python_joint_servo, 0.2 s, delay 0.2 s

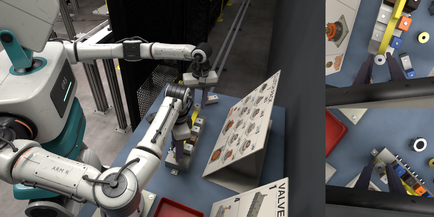R joints 86 27 -81 90 86 -97 55, 492 -113 953, 0 0 -100, -12 99 0, 37. L joints 83 8 -68 46 -110 100 -55, 613 112 953, 0 0 -100, -100 1 0, 37. Torso joints 369. Base. Camera 422 -597 1606, 4 74 -67, 99 -9 -4
right.servo_j([1.497, 0.479, -1.412, 1.568, 1.505, -1.692, 0.957])
right.gripper.move(0.037)
left.servo_j([1.454, 0.140, -1.186, 0.804, -1.918, 1.748, -0.968])
left.gripper.move(0.037)
torso.move(0.369)
base.move(0.000, 0.000, 0.000)

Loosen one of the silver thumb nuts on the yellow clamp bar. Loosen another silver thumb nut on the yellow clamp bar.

right.servo_j([1.493, 0.474, -1.406, 1.567, 1.499, -1.699, 1.878])
right.gripper.move(0.000)
left.servo_j([1.477, 0.154, -1.251, 0.811, -1.853, 1.721, -1.884])
left.gripper.move(0.000)
